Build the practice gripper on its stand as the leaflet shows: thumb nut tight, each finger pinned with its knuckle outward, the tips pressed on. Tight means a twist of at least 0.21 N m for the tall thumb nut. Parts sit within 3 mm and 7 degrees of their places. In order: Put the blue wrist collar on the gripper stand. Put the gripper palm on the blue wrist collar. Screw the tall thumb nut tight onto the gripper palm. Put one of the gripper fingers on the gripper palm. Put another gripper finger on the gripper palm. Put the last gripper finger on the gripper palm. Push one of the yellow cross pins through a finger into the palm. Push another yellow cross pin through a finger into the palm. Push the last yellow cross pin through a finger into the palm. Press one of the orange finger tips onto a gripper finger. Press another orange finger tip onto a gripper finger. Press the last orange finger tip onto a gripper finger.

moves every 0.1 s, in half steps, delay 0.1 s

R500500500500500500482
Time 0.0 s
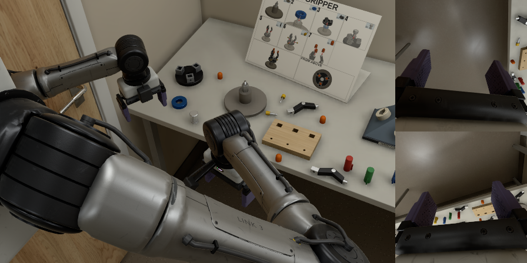C547 R500703392500600500426500567094e530647316 L447705461500600500588500548094e369661435

L500514473489496495500
L500534431469488488500
L496546402455484483500
L493544395452480481500
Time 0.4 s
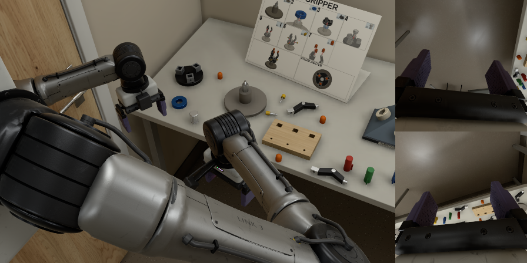C547 R500703392500600500426500567081e530647316 L446711448508598481584503554094e366667428

L491538395453478484500
L490532393452478485500
L487524393449478486500e466534430
L483518395446476486500e463530427
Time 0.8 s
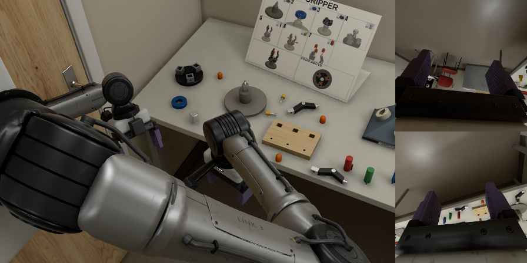C547 R501703392500600500426500567076e530647316 L444718425525583450575516564094e359675412

L479512397446474489500
L479508397446474489500
L474502401445474491500
L469498405444474490500
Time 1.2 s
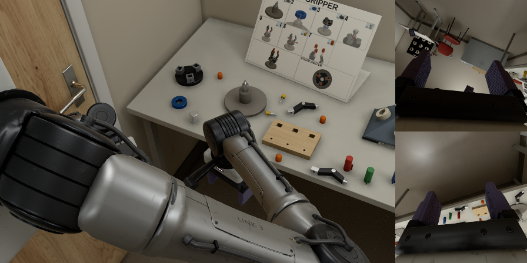C547 R500703392500600500426500567076e530647316 L440720406541559430566534567094e353680399

L462494407443472491500
L460490411444472492500
L457486416444472492500
L452484419444472492500
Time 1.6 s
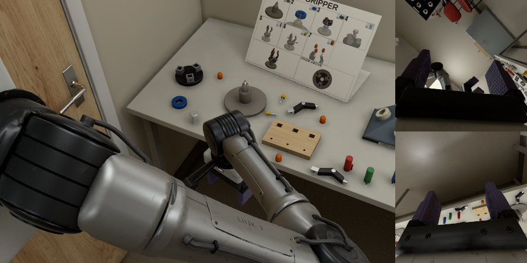C547 R500703392500600500426500567076e530647316 L431718384561520424554561559094e341681373

L442482422447470492500
L439480427449470493500
L435478429451470493500
L432476433454470492500
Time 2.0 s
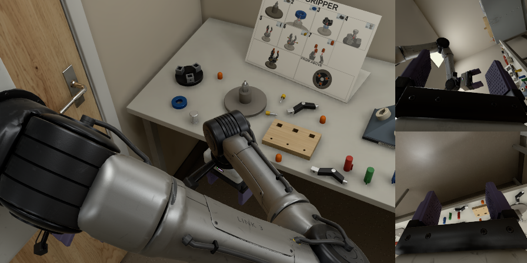C547 R500703392500600500426500567076e530647316 L418713368578489438546578543094e331675351

L427474434457468492500
L426472435459468493500
L425472437463470493500e470436408
L423470439467470494500e475430414
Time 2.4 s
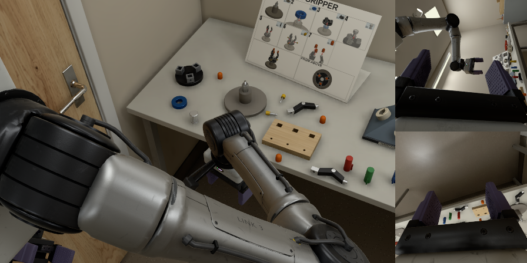C547 R500703392500600500426500567076e530647316 L402707354588470464541587528094e322662330

L422466437472470495500e476426419
L421464439475470497500
L442472457482476497500
L475486480
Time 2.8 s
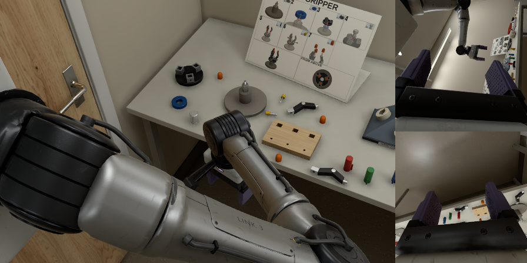C547 R500703392500600500426500567076e530647316 L386700342593463490538590521094e318647315

hold
hold
hold
B502500502
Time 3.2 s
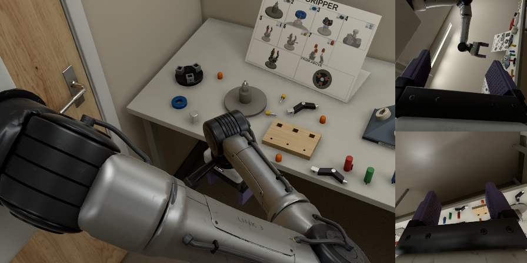C547 R500703392500600500426500567076e530647316 L385700342592463491538590521094e318646314

B507500507
B514500513
B522500520
B530500527
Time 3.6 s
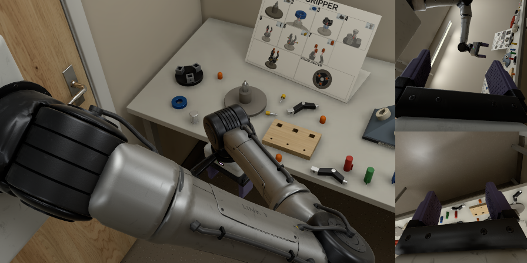C547 R501703400500600500424500564076e534647326 L388700346593463494538590522094e321646316

B536499533
B542497538
B548496543
B554494548
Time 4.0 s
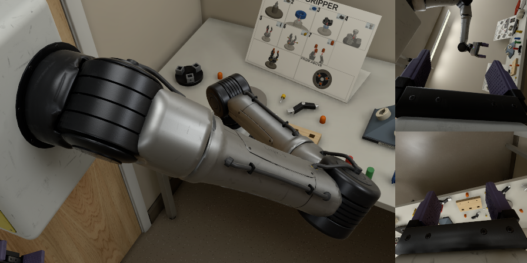C547 R503703422500600500418500557076e541647347 L396700357593463503535590525094e330646320

B559491553
B563489556
B566485558
B567481560
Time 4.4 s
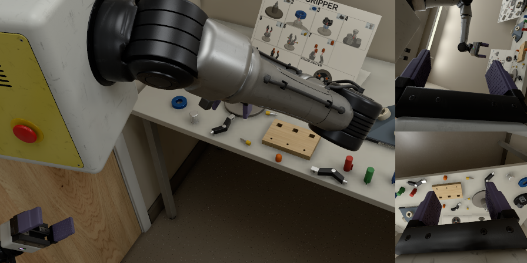C547 R504703464500600500409500541076e556647401 L411700381591463520530590531094e355646334

B567478561
B567475562
B566472561
B563470560
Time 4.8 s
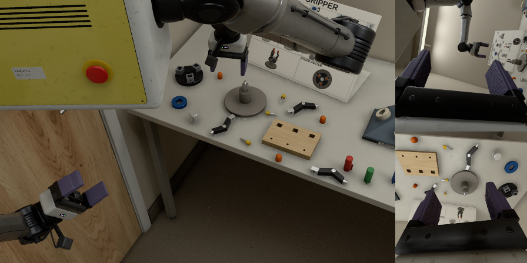C547 R504703504500600500403500523076e566647452 L427700405585463536524590536094e381646348

B559468558
B555467556
B550467553
B544468549
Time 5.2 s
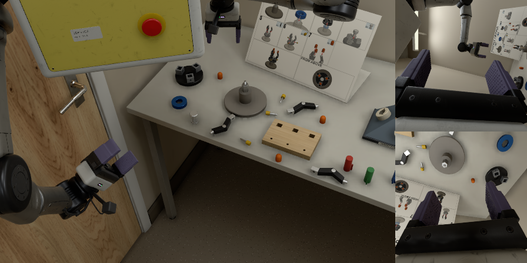C547 R502703534500600500400500508076e571647486 L441700424579463549518590540094e400646359

B538470544
B532472539
B527476533
B522480527
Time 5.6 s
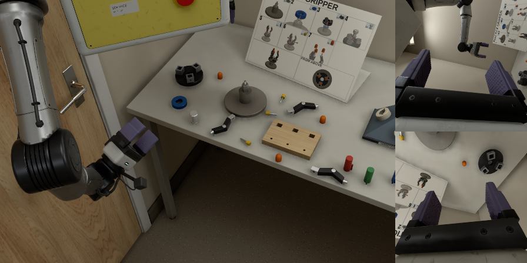C547 R498703558500600500400500494076e573647526 L453700442571463559513590542094e425646374

B516484521
B510489515
B505494508
hold
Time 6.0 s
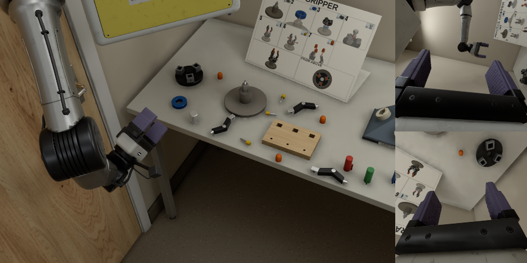C547 R497703566500600500401500490076e573647538 L457700447569463562510590542094e432646378

hold
hold
hold
hold
R471508472504502501500
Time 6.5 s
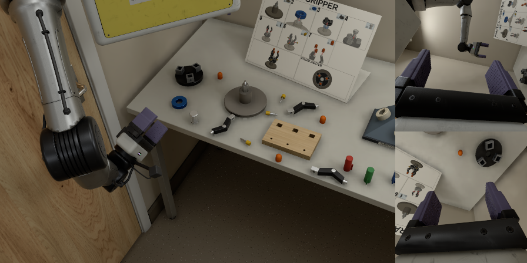C547 R496703566500600500401500490076e573647537 L457700447569463562510590542094e432646378

R439520445508502499500
R425534433512502501500
R431542439514504500500
R439552445516504499500
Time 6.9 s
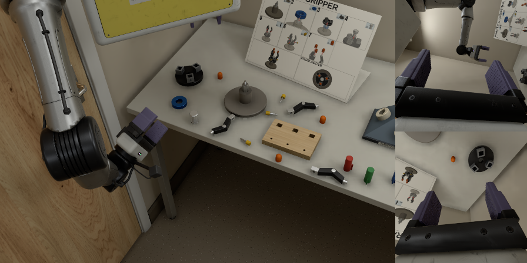C547 R485708555500600507400500492076e563657534 L457700447569463562510590542094e432646378

R439560447517504500500
R444566451518504503500
R449572454518506503500
R454578461517506500500
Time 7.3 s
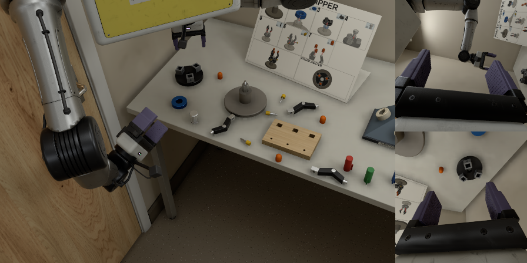C547 R472722544500598520400501495076e551667527 L457700447569463562510590542094e432646378

R458582463517504500500
R465586470519504501500
R471590475516504502500
R478590479513504502500
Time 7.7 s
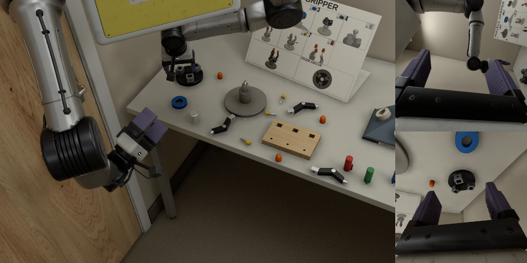C547 R463740537501595532400501499076e540674518 L457700447569463562510590542094e432646378

R482588485513504502500
R488576489509502501500
R493560493506500502500
R498534499
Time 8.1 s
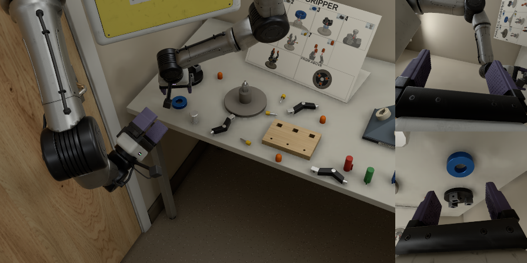C547 R460756534501592539400500501076e533677513 L457700447569463562510590542094e432646378

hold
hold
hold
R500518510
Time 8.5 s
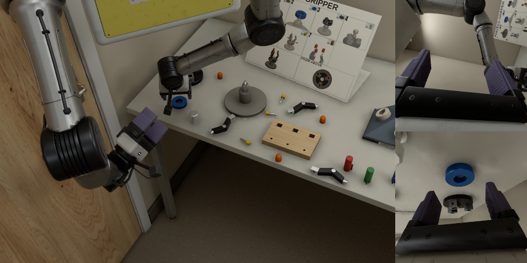C547 R460761534500591541400500501076e531678512 L457700447569463562510590542094e432646378

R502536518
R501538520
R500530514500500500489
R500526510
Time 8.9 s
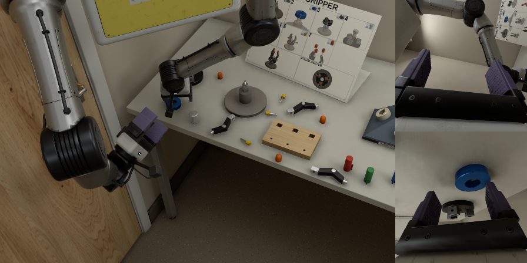C547 R460768537500591541400500501076e526678512 L457700447569463562510590542094e432646378

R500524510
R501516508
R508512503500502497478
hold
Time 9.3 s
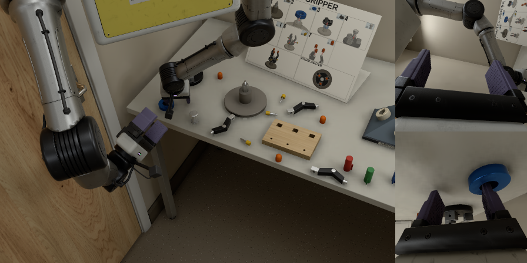C547 R458770539499591541400498501057e524678512 L457700447569463562510590542094e432646378

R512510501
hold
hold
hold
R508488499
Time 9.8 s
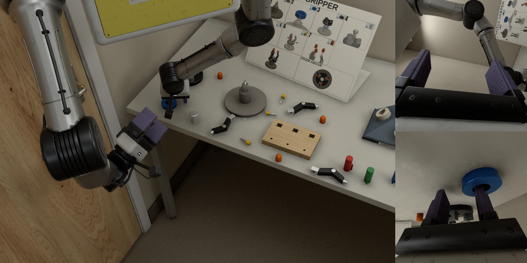C547 R459770539499591541400498501044e524678512 L457700447569463562510590542094e432646378

R506470499499498494532
R494462498496482495500
R485466497493466495500
R483478496489448495500
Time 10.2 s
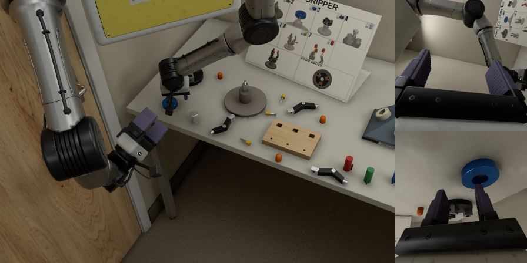C547 R458764538498592539400501492053e528677516 L457700447569463562510590542094e432646378

R485490494487436494500
R483494493491430496500
R481494492491428499500
R480496491494428501500
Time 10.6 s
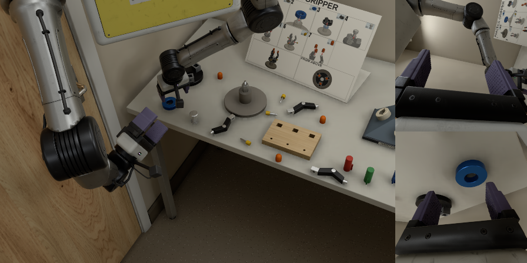C547 R455762537486595528415503447076e530672526 L457700447569463562510590542094e432646378

R479496492496434502500
R485498494498458503500
R494498498499484502500
hold
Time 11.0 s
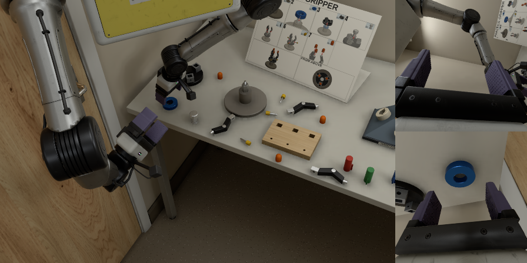C547 R451761536475595518442500419076e529669532 L457700447569463562510590542094e432646378

hold
R498520503
R497538505
R494538505
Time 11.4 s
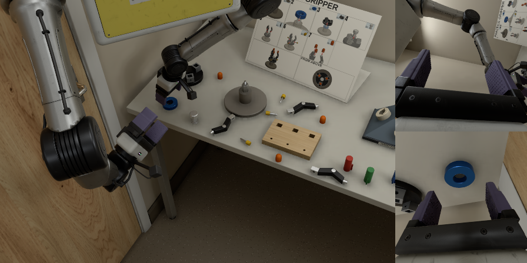C547 R451763536475595518442500419076e528669532 L457700447569463562510590542094e432646378

R494530505500502500489
R494528505
R493526503500500500500
R496516502
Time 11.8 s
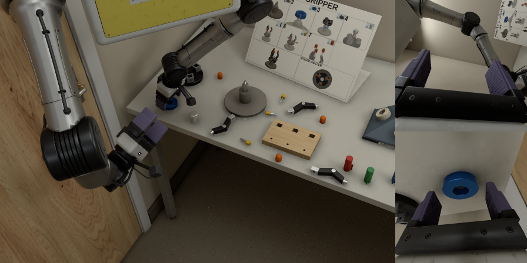C547 R450771537475595518441500419076e521672528 L457700447569463562510590542094e432646378

hold
hold
R500500500500500500478
R500500500
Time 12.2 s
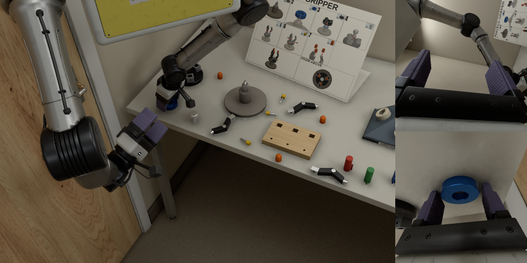C547 R449772537475595518441500419065e520672528 L457700447569463562510590542094e432646378

hold
hold
hold
hold
R500476500
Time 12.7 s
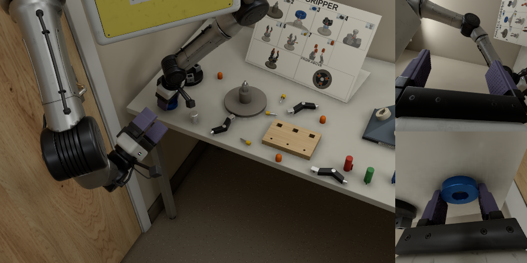C547 R449772537475595518441500419053e520672528 L457700447569463562510590542094e432646378

R504450501500502500500
R523430502498510499500
R544422500498518499500
R567428498498526499500e593484504
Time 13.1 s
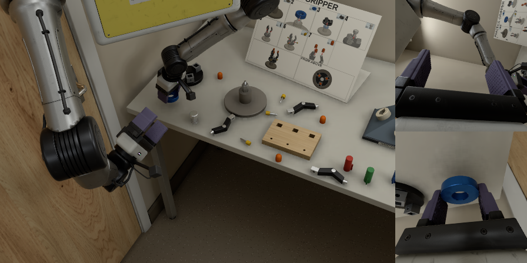C547 R454758537477595519436500423053e532668533 L457700447569463562510590542094e432646378

R583440497497534498500
R593454497497538498500
R598462496500540497500
R601472495501542498500
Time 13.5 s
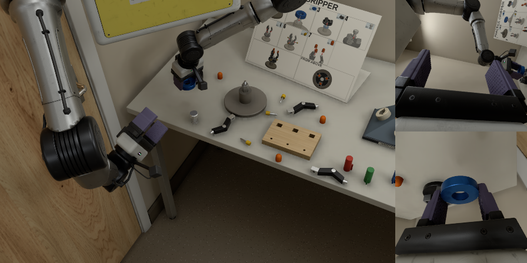C547 R470748537483596522420500440053e548665531 L457700447569463562510590542094e432646378

R604478495500542500500
R604484495500542500500
R606486496503540500500
R604490495503536500500
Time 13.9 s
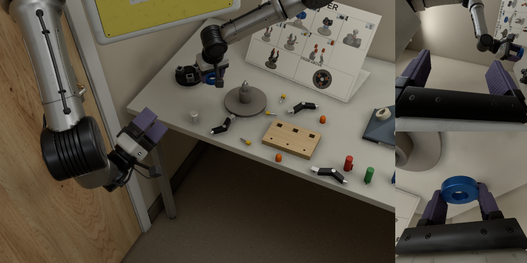C547 R496743535492596527404500471053e570658524 L457700447569463562510590542094e432646378

R601494495503532500500
R587496498503526500500
R571500496502518501500
R546510498502510501500
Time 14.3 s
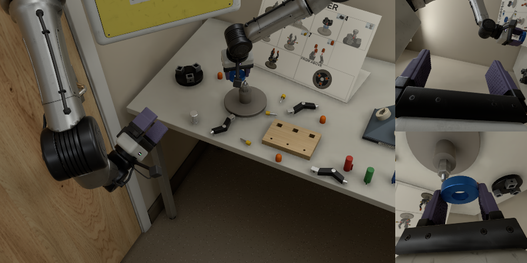C547 R515742534497595530400500490053e583651519 L457700447569463562510590542094e432646378

R524520500
R507516500500502500500
hold
hold
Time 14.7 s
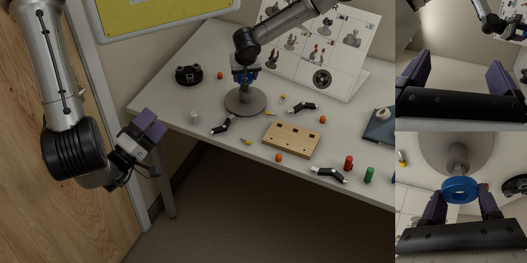C547 R518745534498595530400500492053e584651518 L457700447569463562510590542094e432646378

R500508500
R499518502
R500522500
R502520501
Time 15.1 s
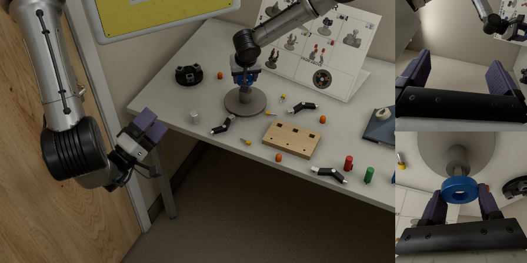C547 R518747535498595530400500492053e583652517 L457700447569463562510590542094e432646378

R502522501
R500522500
R500520500
R500520500501500498500
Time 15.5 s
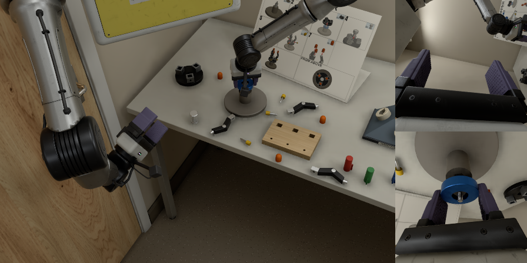C547 R518753535498595530400500492053e580655517 L457700447569463562510590542094e432646378

R500522500
R498520499
R501512498
hold
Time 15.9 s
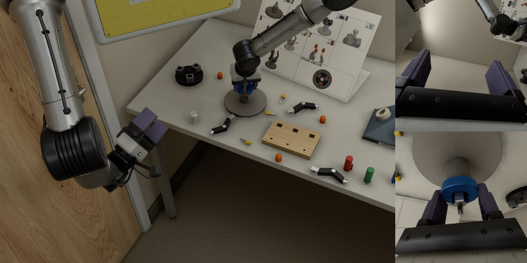C547 R518757535499595531400501492053e578657516 L457700447569463562510590542094e432646378

hold
hold
R499500502500500500510
hold
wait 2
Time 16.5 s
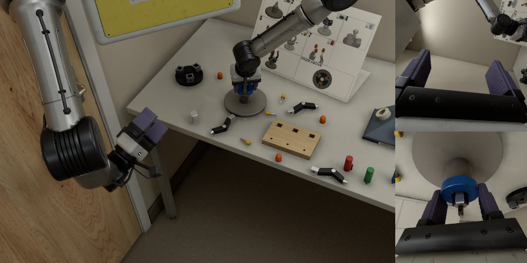C547 R518757535498595531400501492058e578657516 L457700447569463562510590542094e432646378

hold
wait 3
R502482494
R501464488500500500483
R498448489
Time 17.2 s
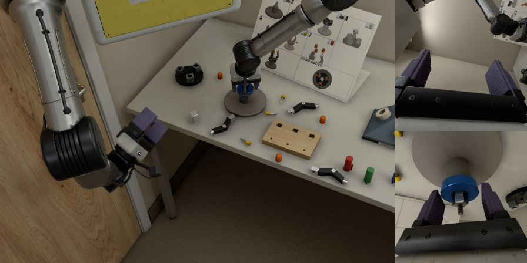C547 R518754534498595531400501492063e580655516 L457700447569463562510590542094e432646378

R485440497
R458440517502498501500
R432448538
R414466549502496501500
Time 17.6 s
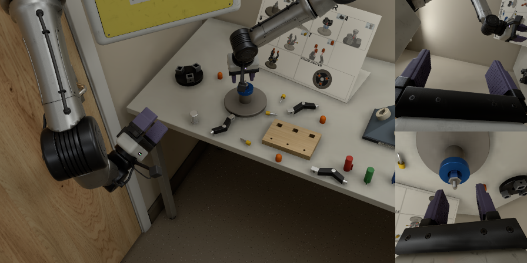C547 R514743534498595531400501492046e582652518 L457700447569463562511590542094e432646378

R409482553
R408498555500496500500
R409510556502494501500
R410524554503494500500
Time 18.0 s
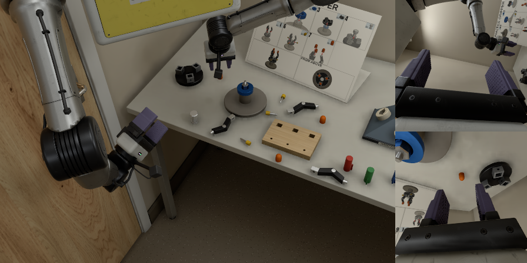C547 R495739545497595532401500489046e569658525 L457700447569463562510590542094e432646378

R415536550503496500500
R422550545502496501500
R437560537502496501500
R456562525
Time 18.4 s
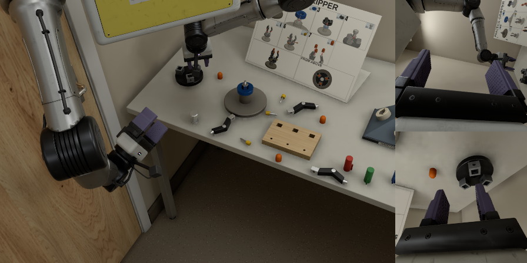C547 R475748557495594533401500485046e546667530 L457700447569463562510590542094e432646378

R472556515502498501500
R488534506
hold
hold
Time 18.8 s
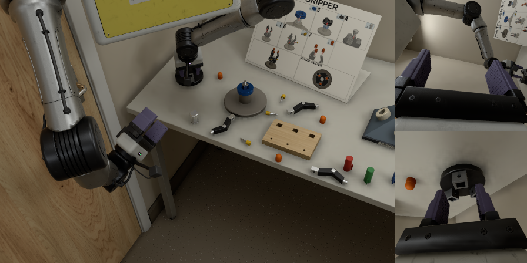C547 R470758560495594534401500484046e539669530 L457700447569463562510590542094e432646378

hold
R501518506
R500534510
R499536512
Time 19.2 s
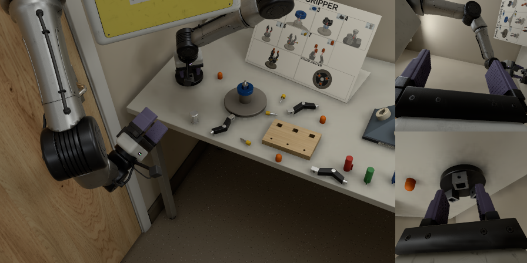C547 R470759561494594534401500484046e538669529 L457700447569463562510590542094e432646378

R499528509500500500489
R499524509
R499522509
R498514506
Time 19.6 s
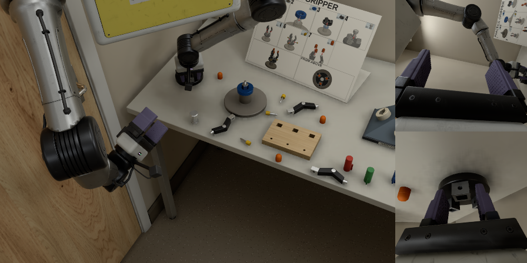C547 R470767563494594534401500484046e531671528 L457700447569463562510590542094e432646378

R500504503
hold
R500498500500500500479
R500500500
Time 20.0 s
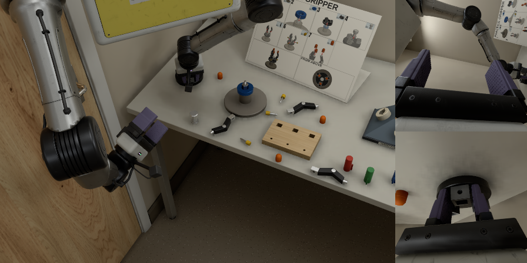C547 R470768564494594534401500484031e531671528 L457700447569463562510590542094e432646378

hold
hold
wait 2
R500476500
R504450498500502500500
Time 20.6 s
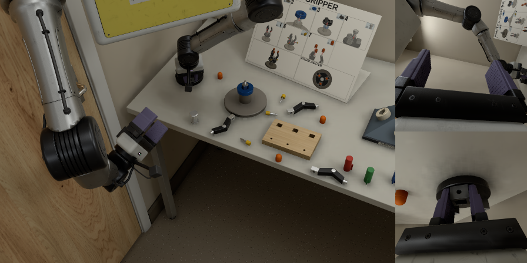C547 R470767564495594534401500484027e532670529 L457700447569463562510590542094e432646378

R517426490500510500500
R534416473498520499500
R552422454497526500500
R564436445497532500500
